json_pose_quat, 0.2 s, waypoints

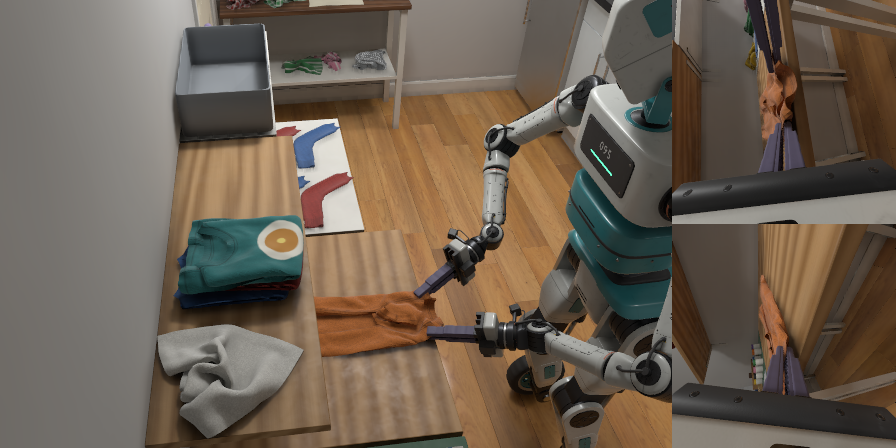R 510 -43 783, 85 43 -31, -34 0 -94, 4. L 511 86 781, 85 -42 -31, -34 0 -94, 4. Base. Camera 896 1024 2006, -11 -74 -66, -99 15 0
{"right": {"position": [0.510, -0.043, 0.783], "rotation": [0.522, -0.654, 0.476, -0.270], "gripper": 0.004}, "left": {"position": [0.511, 0.086, 0.781], "rotation": [0.272, -0.479, 0.651, -0.522], "gripper": 0.004}, "base": [0.000, 0.000, 0.000]}

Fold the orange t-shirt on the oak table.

{"right": {"position": [0.506, -0.045, 0.786], "rotation": [0.516, -0.658, 0.480, -0.266], "gripper": 0.003}, "left": {"position": [0.506, 0.088, 0.785], "rotation": [0.265, -0.485, 0.655, -0.515]}}
